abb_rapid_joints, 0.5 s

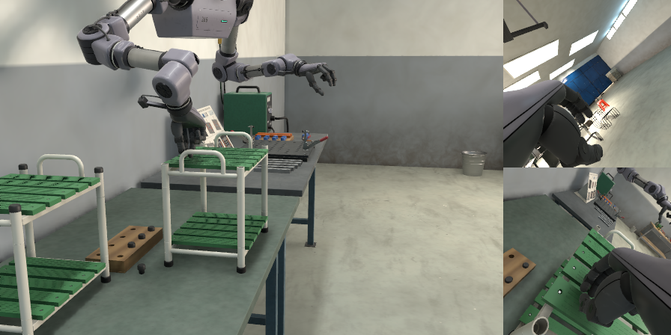R joints -9 59 92 94 -91 -109, 308 -494 294, 4 -1 -100, -30 95 -2, 3, tips 17 44 118, 22 61 123, 5 62 122, -11 40 63, -27 38 57. L joints -36 26 137 9 -22 8, 394 280 430, 63 -11 -77, -74 24 -63, 43, tips 15 -18 124, 23 -76 126, 5 -75 126, -11 -40 66, -27 -38 60. Torso joints 758. Base. Camera 1137 -1587 556, -49 85 -21, 87 50 0
T_ROB_R: MoveAbsJ [-8.6,59.5,92.0,94.2,-91.3,-108.6], vmax, fine, tool0;
T_ROB_R: g_MoveTo 3.2;
T_ROB_R: Set_thumb [16.6,43.5,118.1];
T_ROB_R: Set_index [21.8,61.5,122.6];
T_ROB_R: Set_middle [5.0,61.9,121.6];
T_ROB_R: Set_ring [-11.4,40.0,62.8];
T_ROB_R: Set_little [-27.2,37.9,56.8];
T_ROB_L: MoveAbsJ [-35.6,25.6,136.7,8.9,-21.9,8.2], vmax, fine, tool0;
T_ROB_L: g_MoveTo 42.8;
T_ROB_L: Set_thumb [14.8,-17.8,124.2];
T_ROB_L: Set_index [23.1,-75.9,125.6];
T_ROB_L: Set_middle [5.0,-75.4,125.6];
T_ROB_L: Set_ring [-11.3,-39.7,65.8];
T_ROB_L: Set_little [-27.0,-37.6,59.6];
Set_torso [757.5];
Set_base [0.0,0.0,0.0];

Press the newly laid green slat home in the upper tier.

T_ROB_R: MoveAbsJ [-2.3,53.4,92.0,86.6,-97.6,-104.4], vmax, fine, tool0;
T_ROB_R: g_MoveTo 20.2;
T_ROB_R: Set_thumb [14.9,31.9,124.4];
T_ROB_R: Set_index [22.3,66.8,125.5];
T_ROB_R: Set_middle [5.0,66.9,125.3];
T_ROB_R: Set_ring [-11.4,40.3,66.6];
T_ROB_R: Set_little [-27.1,37.9,59.5];
T_ROB_L: MoveAbsJ [-35.6,25.6,136.7,9.0,-21.9,8.1], vmax, fine, tool0;
T_ROB_L: g_MoveTo 42.6;
T_ROB_L: Set_thumb [14.8,-17.6,124.2];
T_ROB_L: Set_index [23.4,-75.9,125.6];
T_ROB_L: Set_middle [5.0,-75.5,125.6];
T_ROB_L: Set_ring [-11.6,-40.4,65.2];
T_ROB_L: Set_little [-27.2,-37.6,59.0];
Set_base [0.0,-0.1,0.0];
